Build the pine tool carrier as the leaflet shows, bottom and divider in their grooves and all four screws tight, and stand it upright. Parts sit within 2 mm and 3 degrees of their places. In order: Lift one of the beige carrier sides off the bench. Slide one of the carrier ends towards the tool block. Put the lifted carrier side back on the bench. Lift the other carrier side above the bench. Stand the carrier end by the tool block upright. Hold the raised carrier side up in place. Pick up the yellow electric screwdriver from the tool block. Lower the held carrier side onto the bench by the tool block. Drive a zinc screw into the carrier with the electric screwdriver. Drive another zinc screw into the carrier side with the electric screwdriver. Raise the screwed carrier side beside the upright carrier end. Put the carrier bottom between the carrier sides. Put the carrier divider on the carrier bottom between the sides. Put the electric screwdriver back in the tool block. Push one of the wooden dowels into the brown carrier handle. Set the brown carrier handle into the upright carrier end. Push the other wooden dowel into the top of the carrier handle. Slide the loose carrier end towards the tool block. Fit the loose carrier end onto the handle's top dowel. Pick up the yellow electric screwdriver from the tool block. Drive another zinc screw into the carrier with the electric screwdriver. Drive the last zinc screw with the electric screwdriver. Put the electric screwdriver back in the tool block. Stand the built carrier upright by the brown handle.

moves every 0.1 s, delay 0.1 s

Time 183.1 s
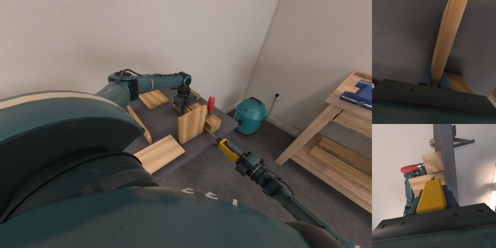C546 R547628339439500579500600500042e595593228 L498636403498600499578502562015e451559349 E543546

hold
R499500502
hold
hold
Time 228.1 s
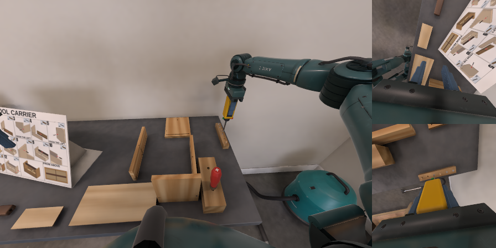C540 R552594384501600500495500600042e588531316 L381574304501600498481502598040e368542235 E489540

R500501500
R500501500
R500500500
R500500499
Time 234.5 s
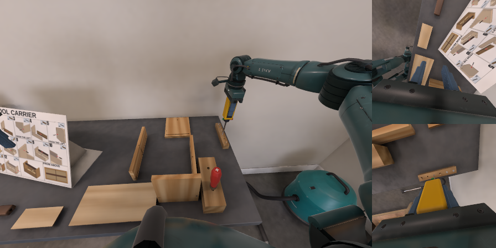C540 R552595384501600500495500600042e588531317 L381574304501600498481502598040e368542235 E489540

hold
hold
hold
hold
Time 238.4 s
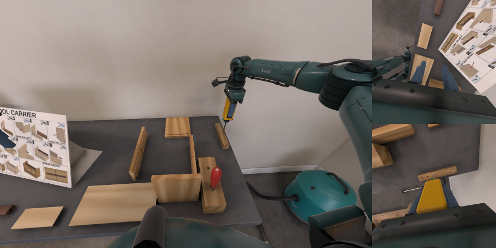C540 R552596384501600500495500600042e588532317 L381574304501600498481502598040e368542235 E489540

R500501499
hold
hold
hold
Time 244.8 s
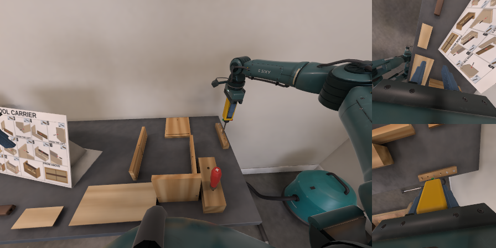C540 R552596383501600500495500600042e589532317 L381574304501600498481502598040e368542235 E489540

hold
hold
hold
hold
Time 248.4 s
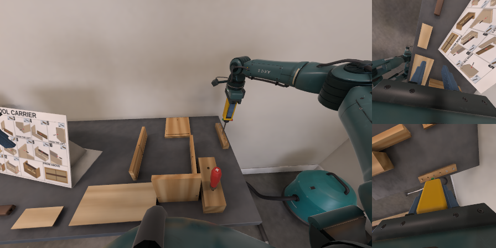C540 R552596384501600500508500600042e588532317 L381574304501600498481502598040e368542235 E489540

R500500500500507500500
R500500500500507500500
R500500500500507500500
R500500500500507500500
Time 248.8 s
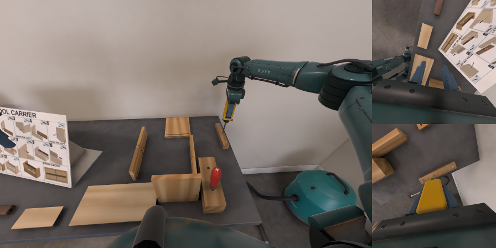C540 R552596384501600500518500598042e589532317 L381574304501600498481502598040e368542235 E489540

R500499500500507500500
R500500500500507500500
R500500500500507500500
R500500500500507500500
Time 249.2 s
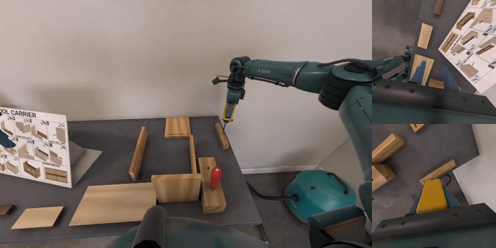C540 R553596384501600500528500596042e589532317 L381574304501600498481502598040e368542235 E489540

R500500500500507500500
R500500500500507500500
R500500500500507500500
R500500500500507500500
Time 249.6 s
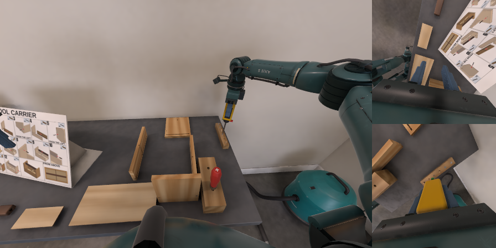C540 R553596384501600500538500592042e589532317 L381574304501600498481502598040e368542235 E489540

R500500500500507500500
R500500500500507500500
R500500500500507500500
R500500500500507500500
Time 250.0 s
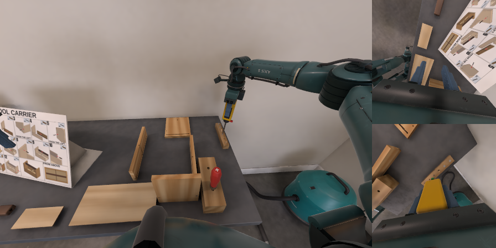C540 R553596384501600500548500588042e589532317 L381574304501600498481502598040e368542235 E489540

R500500500500507500500
R500500500500507500500
R500500500500507500500
R500500500500507500500
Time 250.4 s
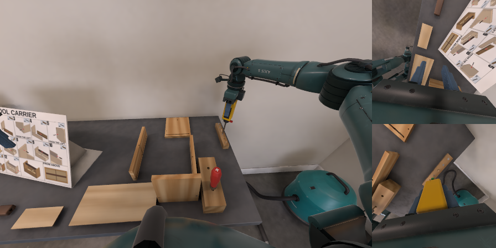C540 R553596384501600500557500582042e589531317 L381574304501600498481502598040e368542235 E489540

R500500500500507500500
R500501500500507500500
R500500500500507500500
R500500500500507500500
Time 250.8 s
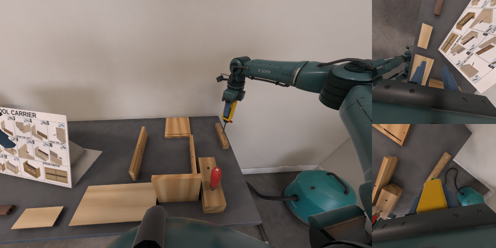C540 R553596384501600500565500576042e589531317 L381574304501600498481502598040e368542235 E489540

R500500500500507500500
R500501500500507500500
R500500500500507500500
R500500500500507500500
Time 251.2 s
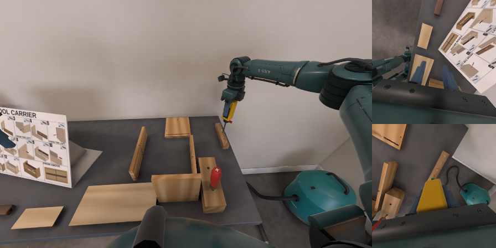C540 R553596384501600499573500568042e588531317 L381574304501600498481502598040e368542235 E489540

R500500500500507500500
R500500500500507500500
R500500501500507500500
R500500500500506500500
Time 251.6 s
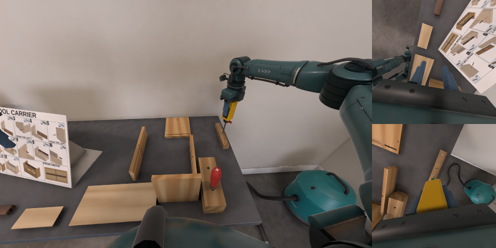C540 R553596384500600499580500560042e588531317 L381574304501600498481502598040e368542235 E489540

R500500500500506500500
R500501500500507500500
R500500500500507500500
R500500500500507500500
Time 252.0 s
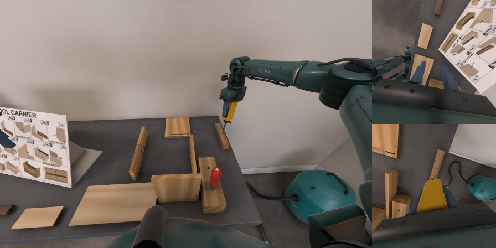C540 R553596384500600499585500552042e588531317 L381574304501600498481502598040e368542235 E489540

R500500500500507500500
R500500500500506500500
hold
hold
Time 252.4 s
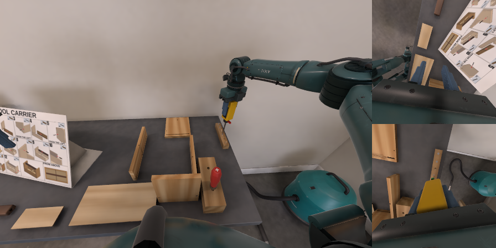C540 R553596383501600499589500545042e588531317 L381574304501600498481502598040e368542235 E489540

hold
R500501500
R500502500
hold
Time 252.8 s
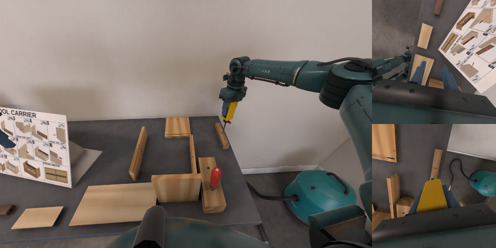C540 R553596384500600500589500545042e588531317 L381574304501600498481502598040e368542235 E489540

hold
hold
hold
R500503500
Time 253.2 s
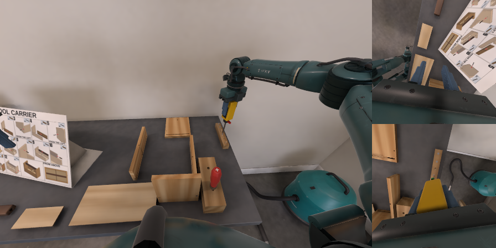C540 R553596384500600500589500545042e588531317 L381574304501600498481502598040e368542235 E489540

hold
R500502500
hold
hold
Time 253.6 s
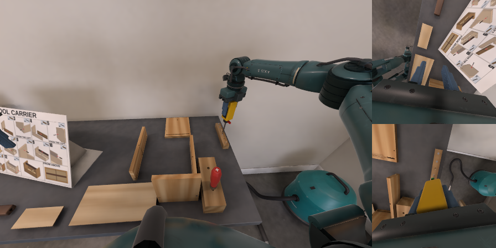C540 R553596383501600499589500545042e588531317 L381574304501600498481502598040e368542235 E489540

hold
hold
hold
R500503500
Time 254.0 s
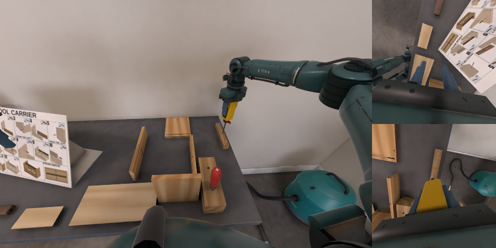C540 R553596384501600499589500545042e588531317 L381574304501600498481502598040e368542235 E489540

hold
hold
R500502500
R501500500
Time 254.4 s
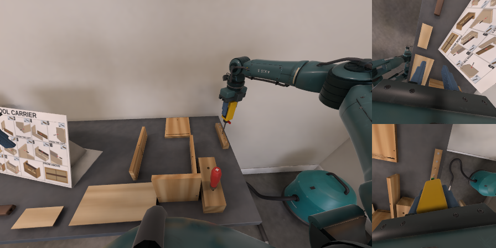C540 R553596383501600499589500545042e588531317 L381574304501600498481502598040e368542235 E489540

hold
R500499500
hold
hold
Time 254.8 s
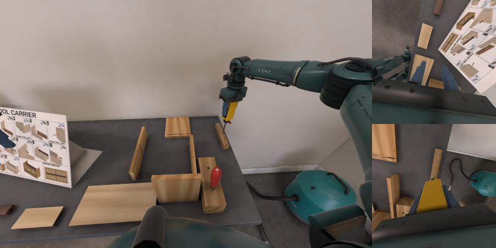C540 R553596383500600499589500545042e589531316 L381574304501600498481502598040e368542235 E489540

hold
hold
hold
hold
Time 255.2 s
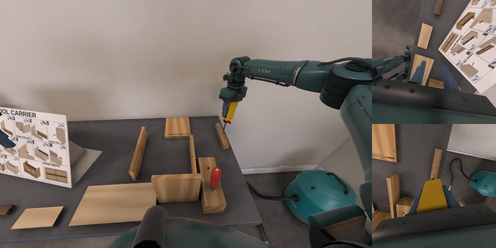C540 R553596383500600499589500545042e589531316 L381574304501600498481502598040e368542235 E489540

hold
hold
hold
hold
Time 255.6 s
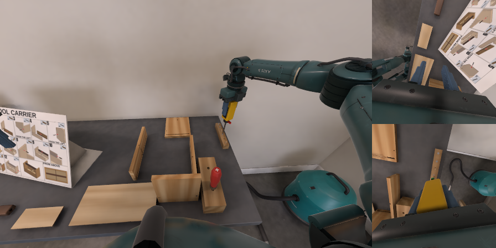C540 R553596383500600499589500545042e589531316 L381574304501600498481502598040e368542235 E489540

hold
hold
hold
R500500500
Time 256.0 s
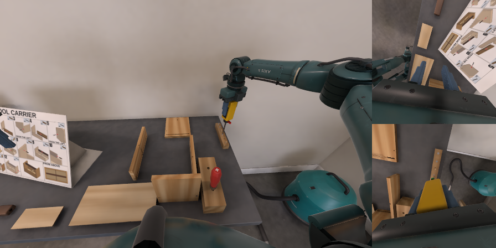C540 R553596383500600499589500545042e589531316 L381574304501600498481502598040e368542235 E489540

hold
hold
hold
hold
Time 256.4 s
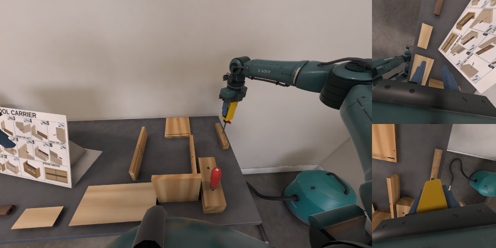C540 R553596383500600499589500545042e588531317 L381574304501600498481502598040e368542235 E489540

R500499500
hold
hold
hold
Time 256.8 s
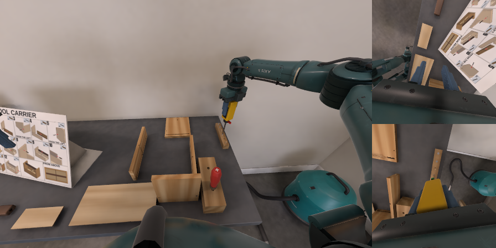C540 R553596383500600499589500545042e588531316 L381574304501600498481502598040e368542235 E489540

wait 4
R500500500
hold
hold
hold
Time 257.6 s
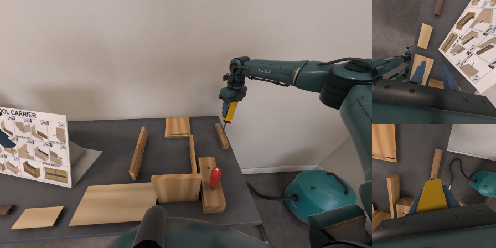C540 R553596383500600499589500545042e588531317 L381574304501600498481502598040e368542235 E489540

hold
hold
R500499500
hold
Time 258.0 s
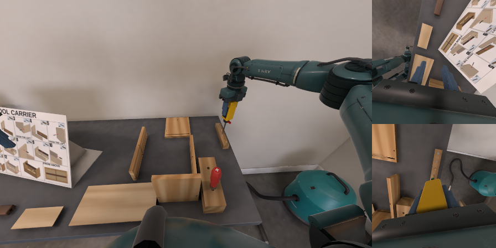C540 R553596383500600500589500545042e588531317 L381574304501600498481502598040e368542235 E489540

hold
R500498500
R500497500
R500496500
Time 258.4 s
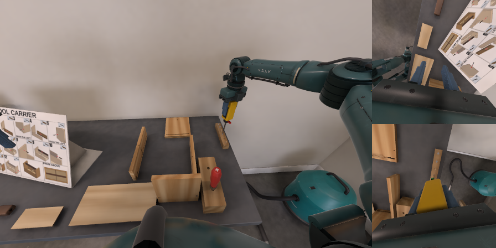C540 R553596383500600499589500545042e588531316 L381574304501600498481502598040e368542235 E489540

hold
R500497500
R500497500
R500496500
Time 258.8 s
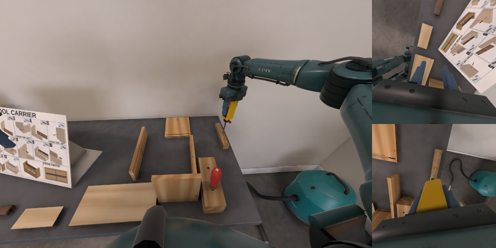C540 R553595383500600499589500545042e588531316 L381574304501600498481502598040e368542235 E489540

hold
R500497499
R500497499
R500497500
